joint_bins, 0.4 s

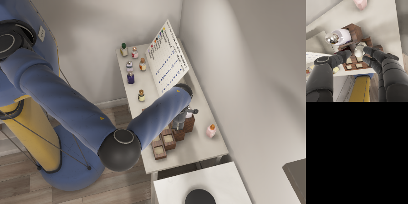R joints 100 60 -124 109 -50 0 -110, 708 -370 183, 13 23 -96, -38 -88 -26, 33, tips 0 -28 177, 15 27 178, -15 27 178. Torso joints 880. Base. Camera 383 -1058 1456, 14 54 -83, 97 -25 1

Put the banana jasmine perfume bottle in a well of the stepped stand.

135 131 132 132 119 132 131 55 128 128 128 128 128 128 128 128 128 128 128 128 128
